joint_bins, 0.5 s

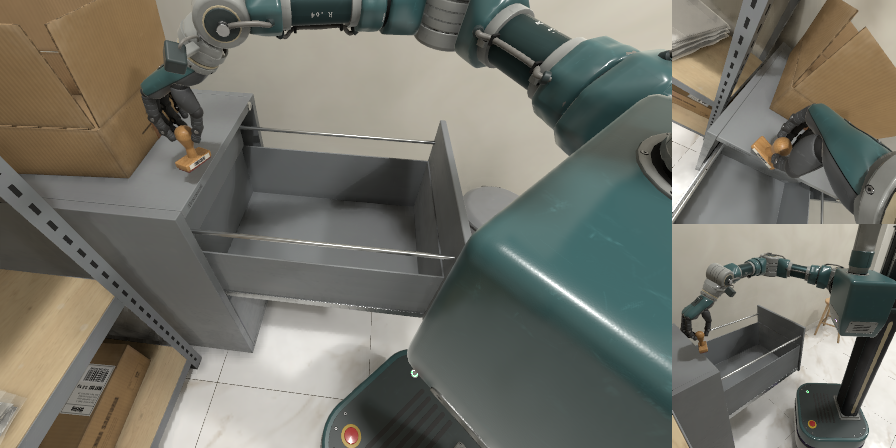R joints 97 18 -92 83 -101 54 -152, 617 120 808, 4 4 -100, 73 69 6, 25, tips 15 26 124, 21 66 125, 4 66 126, -12 60 122, -28 62 109. Torso joints 455. Camera 88 204 1113, 50 -41 -76, -62 -78 2

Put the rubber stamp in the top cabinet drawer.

121 179 130 161 137 124 101 27 127 124 129 128 129 128 128 128 128 128 127 128 128 128 128 128
